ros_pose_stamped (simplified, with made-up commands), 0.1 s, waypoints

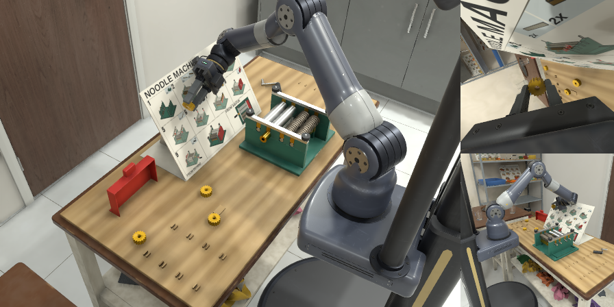R 587 -21 981, 9 89 -45, -6 -45 -89, 34. Base. Camera -24 854 1791, 35 -64 -69, -87 -49 1
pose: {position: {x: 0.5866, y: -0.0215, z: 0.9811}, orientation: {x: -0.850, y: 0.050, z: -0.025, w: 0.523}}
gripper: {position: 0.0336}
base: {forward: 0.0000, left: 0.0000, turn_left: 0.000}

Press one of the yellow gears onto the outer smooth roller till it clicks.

pose: {position: {x: 0.5863, y: -0.0225, z: 0.9813}, orientation: {x: -0.852, y: 0.051, z: -0.027, w: 0.521}}
gripper: {position: 0.0007}
base: {forward: -0.0132, left: -0.1153, turn_left: 0.000}
